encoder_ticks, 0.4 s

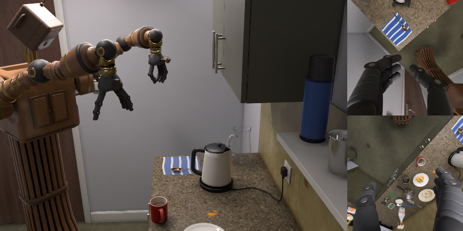R joints 111 -20 2 8 -112 -68, 680 2 556, 0 0 -100, 0 100 0, 126, tips 0 -75 145, 23 74 147, 0 74 147, -23 74 147. L joints 16 115 105 -62 99 -77, 391 511 530, 0 0 -100, 0 -100 0, 18, tips 0 19 145, 23 -17 147, 0 -17 147, -23 -17 147. Torso joints 877. Camera 1717 -712 986, -66 67 -35, 72 70 -3
3311,1822,2075,2134,772,1269,126,0,-75,145,23,74,147,0,74,147,-23,74,147,2228,3356,3238,1341,3178,1176,18,0,19,145,23,-17,147,0,-17,147,-23,-17,147,877

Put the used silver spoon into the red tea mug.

3311,1821,2077,2134,771,1269,126,0,-75,145,23,74,147,0,74,147,-23,74,147,2237,3316,3214,1299,3179,1182,18,0,19,145,23,-17,147,0,-17,147,-23,-17,147,877
